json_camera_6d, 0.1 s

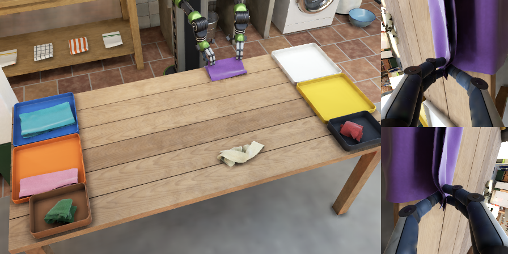R 125 -385 2138, 45 89 12, 42 -9 -90, 0, tips 0 -10 145, 12 5 147, -12 8 146. L 297 -425 2173, -3 100 2, 3 -2 100, 0, tips 0 9 146, 12 -6 147, -12 -5 147. Base. Camera 1393, 0 -67 -74
{"right": {"position": [0.125, -0.385, 2.138], "rotation": [0.792, -0.452, 0.410, 0.417, -0.089, -0.905], "gripper": 0.000, "thumb": [0.000, -0.010, 0.145], "index": [0.012, 0.005, 0.147], "middle": [-0.012, 0.008, 0.146]}, "left": {"position": [0.297, -0.425, 2.173], "rotation": [-0.999, -0.030, 0.027, 0.027, -0.018, 0.999], "gripper": 0.000, "thumb": [0.000, 0.009, 0.146], "index": [0.012, -0.006, 0.147], "middle": [-0.012, -0.005, 0.147]}, "base": [0.000, 0.000, 0.000]}

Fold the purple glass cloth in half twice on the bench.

{"right": {"position": [0.125, -0.385, 2.135], "rotation": [0.793, -0.453, 0.409, 0.414, -0.093, -0.906], "gripper": 0.000, "thumb": [0.000, -0.003, 0.142], "index": [0.012, -0.003, 0.144], "middle": [-0.012, 0.004, 0.144]}, "left": {"position": [0.297, -0.425, 2.169], "rotation": [-0.999, -0.030, 0.027, 0.027, -0.016, 1.000], "gripper": 0.000, "thumb": [0.000, 0.003, 0.144], "index": [0.012, -0.001, 0.145], "middle": [-0.012, -0.001, 0.146]}, "base": [0.000, 0.000, 0.000]}
